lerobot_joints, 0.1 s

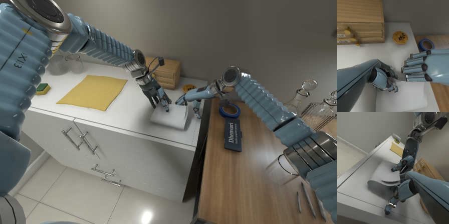R joints 63 23 -41 64 78 -71 -39, 578 49 23, -9 -18 -98, 21 96 -19, 58, tips 16 51 128, 25 126 127, 6 126 127, -11 127 122, -27 130 106. L joints 101 53 -130 72 160 -41 24, 569 155 35, -59 -61 -53, -67 0 75, 0, tips 16 -78 127, 25 -91 128, 7 -92 127, -11 -90 123, -27 -93 106. Torso joints 397. Camera 121 22 496, 67 19 -72, 28 -96 0
{"right_j1.pos": 63.0, "right_j2.pos": 23.4, "right_j3.pos": -41.1, "right_j4.pos": 64.2, "right_j5.pos": 78.5, "right_j6.pos": -70.5, "right_j7.pos": -39.5, "right_grip.pos": 54, "right_thumb_x.pos": 16.4, "right_thumb_y.pos": 51.5, "right_thumb_z.pos": 127.8, "right_index_x.pos": 25.3, "right_index_y.pos": 126.2, "right_index_z.pos": 127.4, "right_middle_x.pos": 6.4, "right_middle_y.pos": 126.5, "right_middle_z.pos": 127.1, "right_ring_x.pos": -11.2, "right_ring_y.pos": 127.5, "right_ring_z.pos": 122.1, "right_little_x.pos": -27.5, "right_little_y.pos": 129.6, "right_little_z.pos": 106.5, "left_j1.pos": 101.0, "left_j2.pos": 53.1, "left_j3.pos": -130.2, "left_j4.pos": 72.3, "left_j5.pos": 160.0, "left_j6.pos": -41.1, "left_j7.pos": 24.4, "left_grip.pos": 0, "left_thumb_x.pos": 15.8, "left_thumb_y.pos": -78.0, "left_thumb_z.pos": 126.5, "left_index_x.pos": 25.5, "left_index_y.pos": -90.8, "left_index_z.pos": 127.6, "left_middle_x.pos": 7.0, "left_middle_y.pos": -92.0, "left_middle_z.pos": 127.2, "left_ring_x.pos": -10.9, "left_ring_y.pos": -90.2, "left_ring_z.pos": 122.9, "left_little_x.pos": -27.3, "left_little_y.pos": -93.3, "left_little_z.pos": 106.4, "t1.pos": 397.0}

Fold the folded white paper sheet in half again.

{"right_j1.pos": 63.1, "right_j2.pos": 23.0, "right_j3.pos": -41.7, "right_j4.pos": 63.0, "right_j5.pos": 78.2, "right_j6.pos": -70.8, "right_j7.pos": -39.7, "right_grip.pos": 56, "right_thumb_x.pos": 16.5, "right_thumb_y.pos": 51.4, "right_thumb_z.pos": 127.8, "right_index_x.pos": 25.3, "right_index_y.pos": 127.1, "right_index_z.pos": 127.5, "right_middle_x.pos": 6.4, "right_middle_y.pos": 129.5, "right_middle_z.pos": 128.3, "right_ring_x.pos": -11.2, "right_ring_y.pos": 127.9, "right_ring_z.pos": 122.2, "right_little_x.pos": -27.4, "right_little_y.pos": 129.4, "right_little_z.pos": 106.5, "left_j1.pos": 99.8, "left_j2.pos": 51.8, "left_j3.pos": -129.6, "left_j4.pos": 69.4, "left_j5.pos": 160.4, "left_j6.pos": -43.9, "left_j7.pos": 24.4, "left_grip.pos": 0, "left_thumb_x.pos": 17.1, "left_thumb_y.pos": -86.0, "left_thumb_z.pos": 123.6, "left_index_x.pos": 23.8, "left_index_y.pos": -85.6, "left_index_z.pos": 126.0, "left_middle_x.pos": 6.7, "left_middle_y.pos": -89.8, "left_middle_z.pos": 126.4, "left_ring_x.pos": -11.0, "left_ring_y.pos": -90.1, "left_ring_z.pos": 122.8, "left_little_x.pos": -27.3, "left_little_y.pos": -93.9, "left_little_z.pos": 106.3, "t1.pos": 396.6}
